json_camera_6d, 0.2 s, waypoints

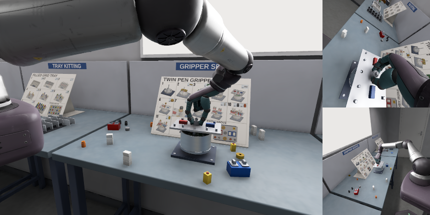R 128 49 609, -1 97 24, -82 -15 56, 13, tips 15 33 124, 23 62 125, 6 61 125, -10 43 56, -22 41 51. Base. Camera 311, 1 -97 -23
{"arm": {"position": [0.128, 0.049, 0.609], "rotation": [-0.574, 0.195, -0.795, -0.819, -0.147, 0.555], "gripper": 0.013, "thumb": [0.015, 0.033, 0.124], "index": [0.023, 0.062, 0.125], "middle": [0.006, 0.061, 0.125], "ring": [-0.010, 0.043, 0.056], "little": [-0.022, 0.041, 0.051]}, "base": [0.000, 0.000, 0.000]}

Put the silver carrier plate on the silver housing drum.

{"arm": {"position": [0.128, 0.050, 0.609], "rotation": [-0.574, 0.195, -0.795, -0.819, -0.147, 0.555], "gripper": 0.000, "thumb": [0.016, 0.053, 0.117], "index": [0.021, 0.050, 0.121], "middle": [0.006, 0.052, 0.122], "ring": [-0.011, 0.043, 0.056], "little": [-0.021, 0.041, 0.051]}, "base": [0.000, 0.000, 0.000]}
